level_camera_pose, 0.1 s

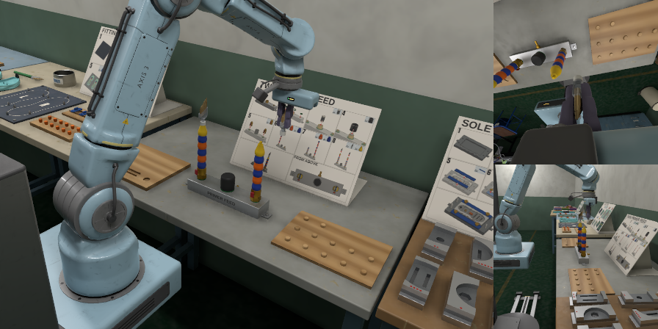R 114 378 940, 0 100 0, 84 0 -55, 8. Base. Camera 662, 3 47 88, 100 -7 0
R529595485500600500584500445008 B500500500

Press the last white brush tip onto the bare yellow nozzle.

R522595488500600500584500446000
